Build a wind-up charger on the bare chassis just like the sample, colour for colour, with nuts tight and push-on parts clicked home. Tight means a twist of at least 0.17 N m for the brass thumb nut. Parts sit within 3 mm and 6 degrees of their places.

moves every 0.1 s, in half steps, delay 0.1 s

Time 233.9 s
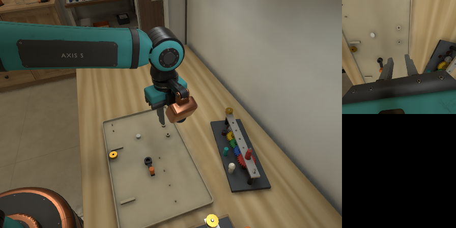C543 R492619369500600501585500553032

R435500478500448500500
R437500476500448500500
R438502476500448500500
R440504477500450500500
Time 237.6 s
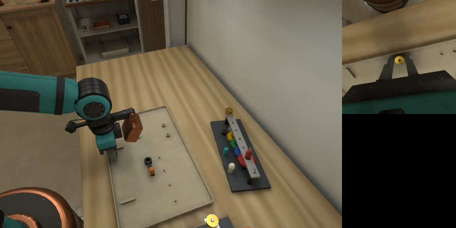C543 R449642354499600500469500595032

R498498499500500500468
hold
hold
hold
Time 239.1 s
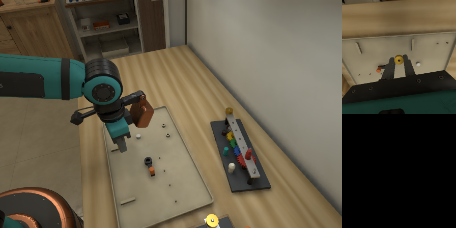C543 R460627352499600500449499586024

R591480473498452499500
R594484475498452499500
R597486474499452499500
R601486472500450500500
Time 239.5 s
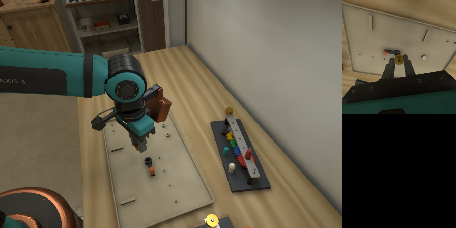C543 R477623347499600500426500567024

R603486471502450499500
R603486472502450499500
R602486474500452500500
R599486477499452498500
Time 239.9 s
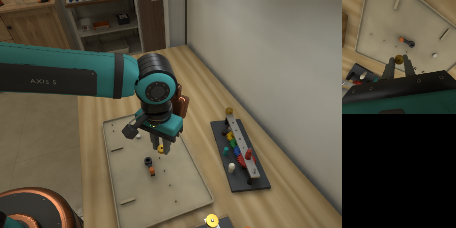C543 R491622343499600500412499547024

R595486477499452498500
R593486476499450498500
R596486473500450500500
R598486472500452500500
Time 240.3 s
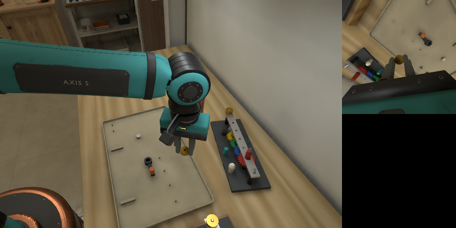C543 R509619339500600500402500518024

R599486473500452500500
R598484472500452500500
R600486472500450498500
R600488473500450498500
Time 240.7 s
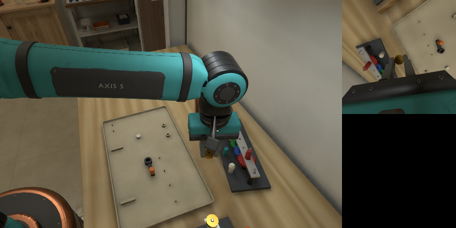C543 R523618335499600500400499495024

R597492478500452498500
R597500474500456500500
R593510471500462500500
R576522475498474499500
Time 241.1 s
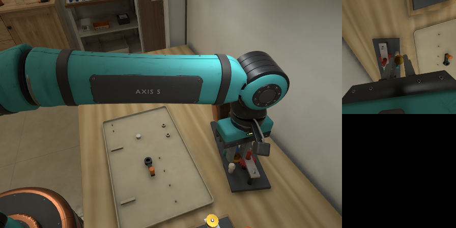C543 R539616331500600500405500468024

R554530483498484499500
R529522493
R512512497
hold
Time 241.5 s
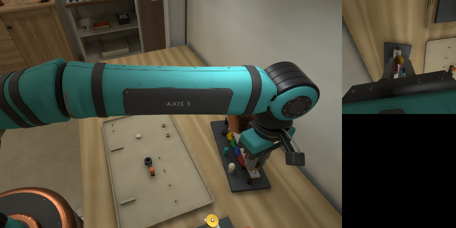C543 R549621328499600499410499457024

hold
hold
R501502503
R501506503
R501510503
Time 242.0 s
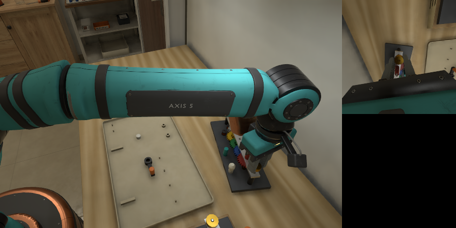C543 R550622328500600499410499457024

R499512502
R497510501
hold
hold
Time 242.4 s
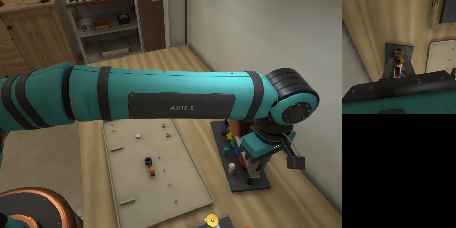C543 R550624328500600499410499457024

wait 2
R499502502
R500506500
R498510499
R499508497
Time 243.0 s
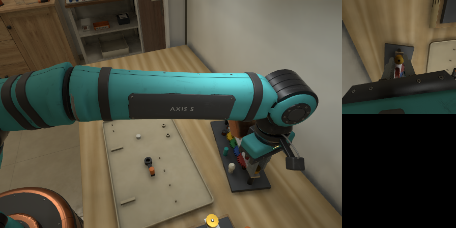C543 R550625328500600499410499457024

hold
hold
R498502499501544498500
R498504499501590498500
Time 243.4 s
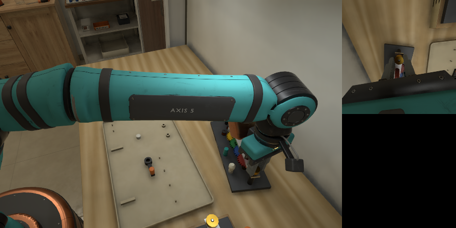C543 R550625328499600499410499457024

R498502499500626500500
R500502500500640500500
R500502500500646500500
R498502502500648498500
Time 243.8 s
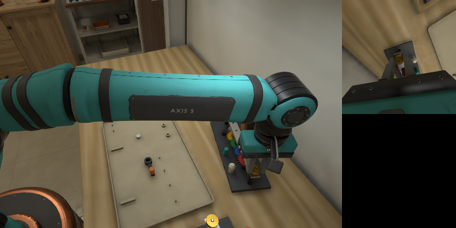C543 R550625328499600500401499511024

R498502501499648498500
R498502501499648498500
R498502501499648498500
R500502500498648499500
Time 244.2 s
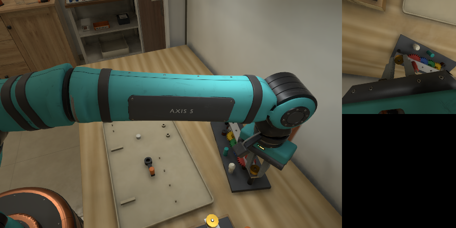C543 R550625328499600500439499579024

R500502500498648499500
R500502500498648500500
R500502500498648500500
R500502500500648500500
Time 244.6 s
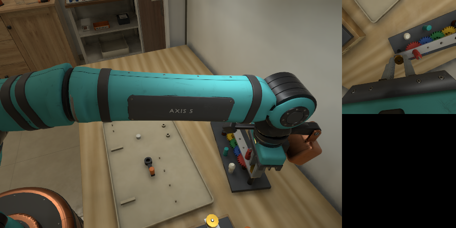C543 R550625328499600501515499599024

R499502498500648500500
R499502498500648500500
R499502499499648501500
R498502499499648502500
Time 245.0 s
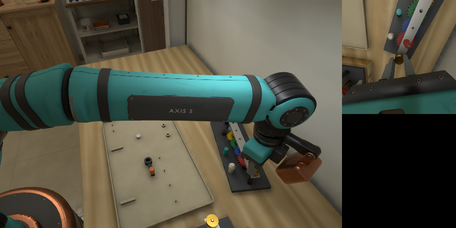C543 R550626329500600501582499558024

R498502499500648500500
R498502498498648500500
R498502498498648502500
R500502498500648502500
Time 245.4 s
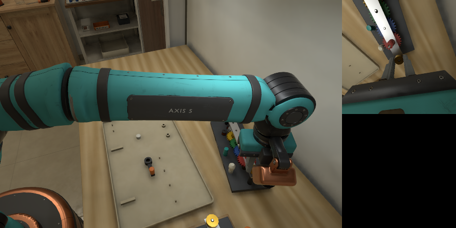C543 R550626329501600501596499471024

R499502498500648500500
R501502497500640500500
R500502497500602500500
R499502497500560500500
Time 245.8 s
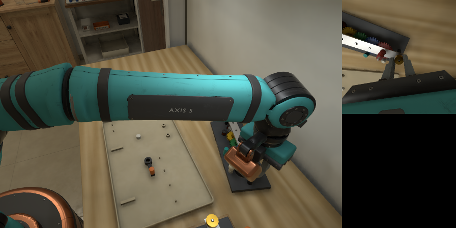C543 R550626329501600500555500416024

hold
hold
hold
hold
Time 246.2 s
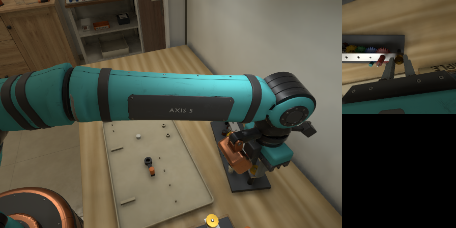C543 R550626329501600500532500405024

R498502499500500500515
R498502499500500500507
hold
R498496499
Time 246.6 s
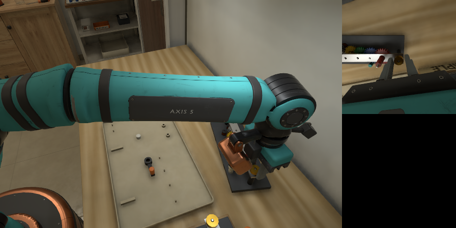C543 R551626328501600500531500405031

hold
R498500499
R498502499500492500500
R498502499500456500500
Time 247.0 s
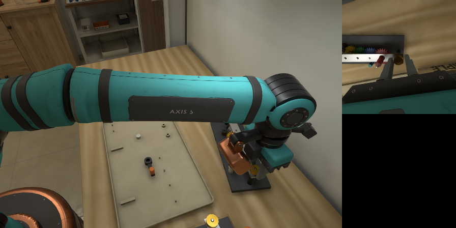C543 R551626328501600500531500405031

R498500499500412500500
R496500500500378500500
R496498500500360500500
R496498502500356500500
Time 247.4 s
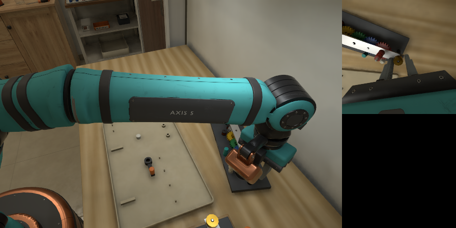C543 R550627328500600500570500429031

R498498501500354500500
R498498501500354500500
R498498501499354498500
R498496500500354498500
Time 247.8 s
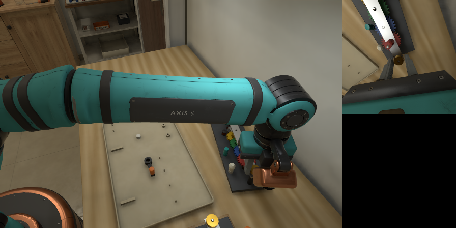C543 R550627328500600501599500511031

R498496502500352498500
R497496501500352500500
R499498502500352500500
R499498502500354500500
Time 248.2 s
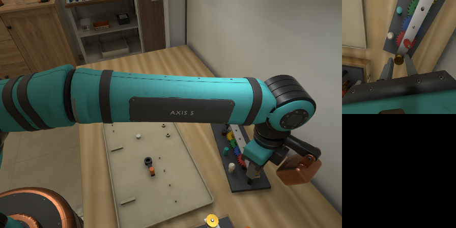C543 R550627328500600500568500574031

R498498501500354500500
R497498499500354500500
R498496499500354500500
R498496500502354500500
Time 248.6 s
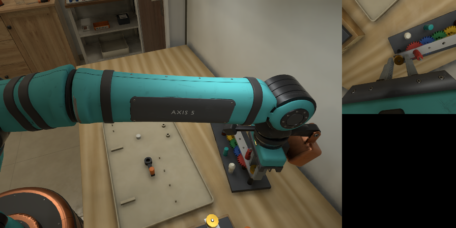C543 R550627328499600500484500599031

R498496502502354500500
R497498501500352500500
R497498501500352500500
R497498500500352500500
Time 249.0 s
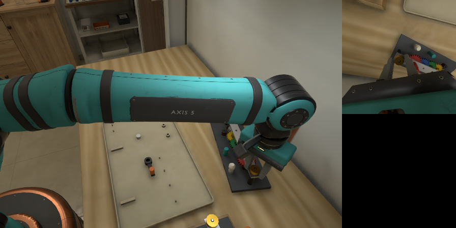C543 R550627328499600500423500564031

R497498499500354500500
R498498501500354500500
R498498500500354500500
R498496502500354500500
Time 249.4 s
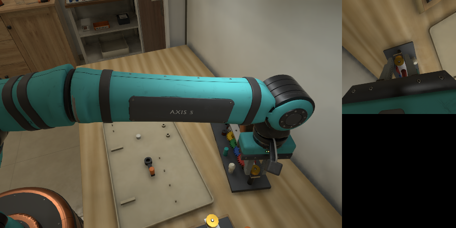C543 R550627328500600499401500489031

R498496500500356500500
R498496499500374500500
R496496499500398500500
R497498500500432500500
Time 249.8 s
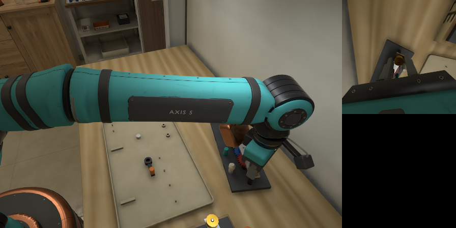C543 R550627328501600500435500424031

R497496500500460500500
hold
hold
hold
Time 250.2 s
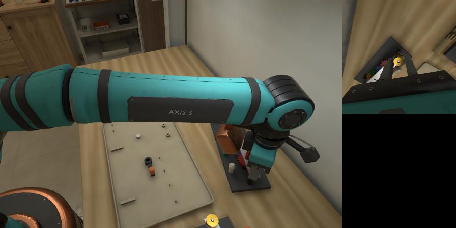C543 R550627328501600500455500411031

R498498501500500500469
hold
hold
hold
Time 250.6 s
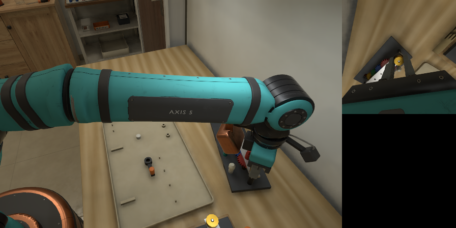C543 R550627328501600500455500411024

R497498499500508500500
R497498499500544500500
R497498499500586500500
R497498499500620500500
R499498498500636500500
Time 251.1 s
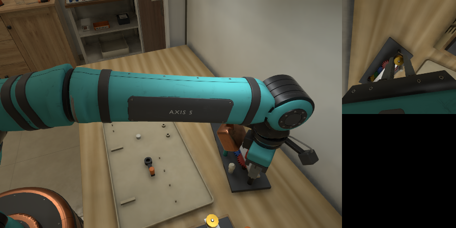C543 R550627328501600500440500420024

R499498499500642500500
R498498499500642500500
R498496499500644500500
R498496500500644500500
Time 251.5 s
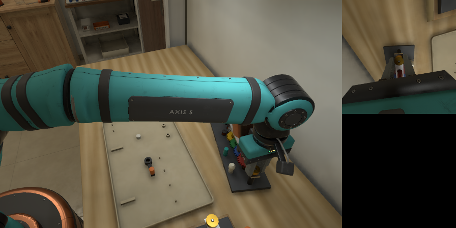C543 R550627328500600500401500483024

R498496500500644500500
R500496500500644500500
R500496500500642500500
R498496501500642500500
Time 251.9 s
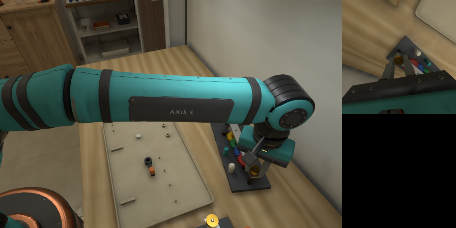C543 R550627328500600500419500558024

R499498501500642500500
R500498500500642500500
R500498500500642500500
R500498500500642500500
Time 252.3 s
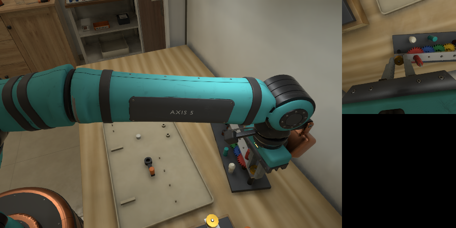C543 R550627328499600500483500599024

R500498500500644500500
R500498500500644498500
R500498500499642498500
R500498500499642498500
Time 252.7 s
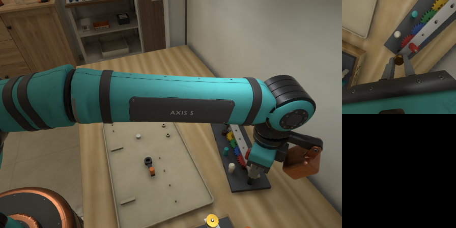C543 R550627328499600501558500581024

R501498499500642500500
R501498498500642500500
R501498498500642500500
R500500500500642500500
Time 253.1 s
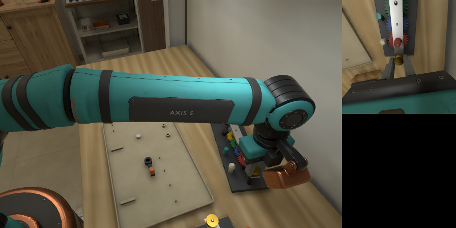C543 R550627328500600501599500517024

R500500500500644500500
R500498500500644500500
R500498500500642500500
R500498500500636500500
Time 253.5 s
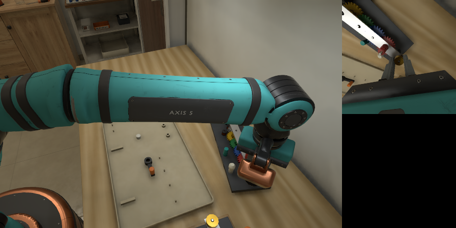C543 R550627328500600500581500442024

R500498500500598500500
R500498500500556500500
hold
R500498500500508500500
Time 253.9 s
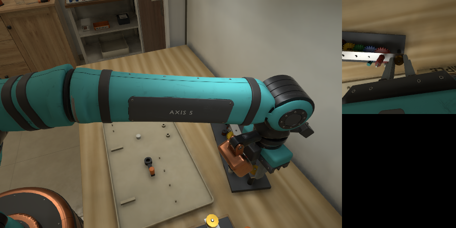C543 R550627328500600500533500406024

hold
hold
hold
R500498500500498500514
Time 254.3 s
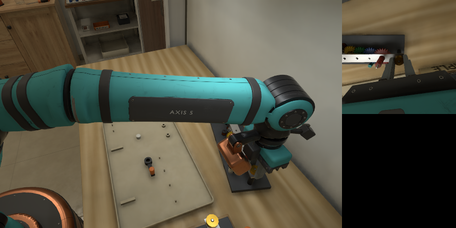C543 R550627328500600500531500405024

R500498500500498500508
hold
hold
R496498501500492500500
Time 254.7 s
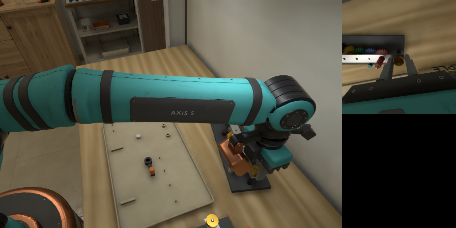C543 R551627328500600500531500405032

R496498501500456500500
R496496499500412500500
R498496499500378500500
R498496499500362500500
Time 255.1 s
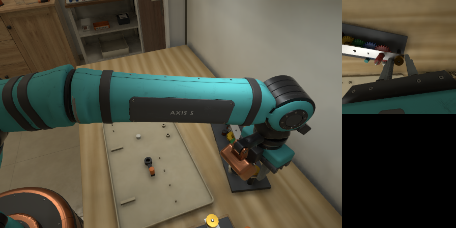C543 R550627328500600500563500423032

R497498500500356500500
R498498501502354499500
R498498501502352499500
R498498501499352498500
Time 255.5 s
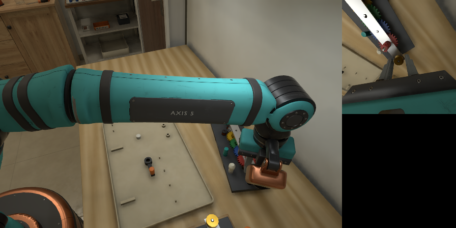C543 R550627328500600501598500481032

R498496500500354498500
R498496502500354498500
R497496501500354500500
R497498501500354500500
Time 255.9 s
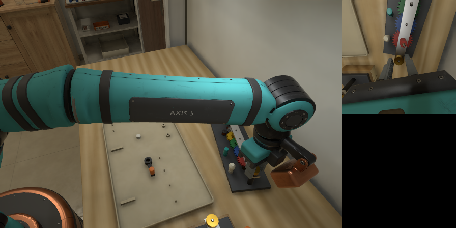C543 R550627328500600501581500558032

R499498502500354500500
R498496501500352500500
R498496501500352500500
R498496500502352500500
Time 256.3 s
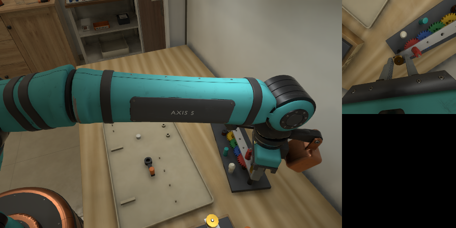C543 R550627328499600500514500599032

R498496500502354500500
R498496500500354500500
R498498499500354500500
R497498501500354500500
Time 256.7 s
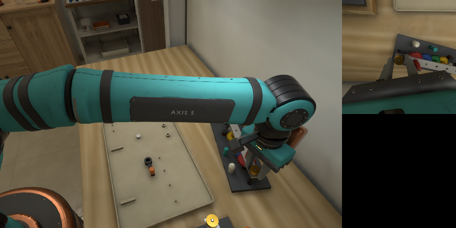C543 R550627328499600500438500578032

R499498501500354500500
R498498501502354499500
R498498501500352500500
R498498498500352500500
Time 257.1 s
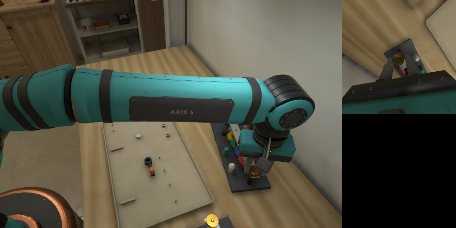C543 R550627328500600500400500499032

R498498498500352500500
R498496500500358500500
R498496499500374500500
R499496502500398500500
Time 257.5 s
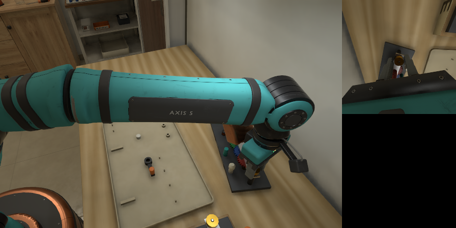C543 R550627328500600500424500435032

R499496501500432500500
R498498501498462501500
R498498501498482501500
hold
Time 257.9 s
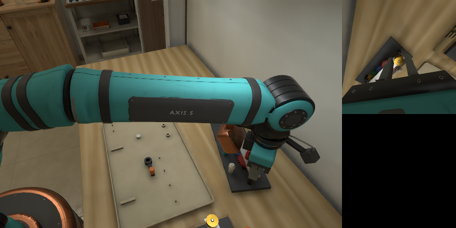C543 R550627328500600500453500412032

R498498501500498500500
R498496501500500500469
hold
hold
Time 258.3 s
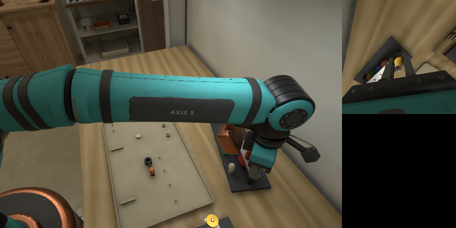C543 R550627328500600499455500411024

hold
R498496501500508500500
R497496499500544500500
R497496499500586500500
R497496499500618500500
